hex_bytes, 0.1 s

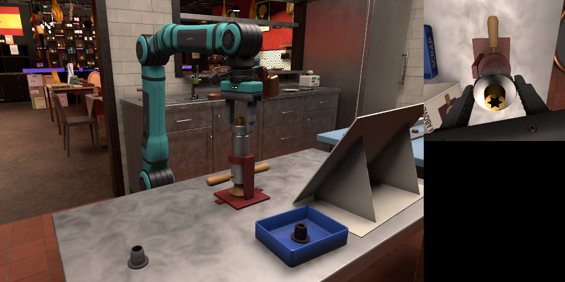R 75 169 770, -1 100 0, -69 -1 72, 59. Base. Camera 380, 0 26 96, 100 1 0

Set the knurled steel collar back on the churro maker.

8008008007FD80AA828D0800800800
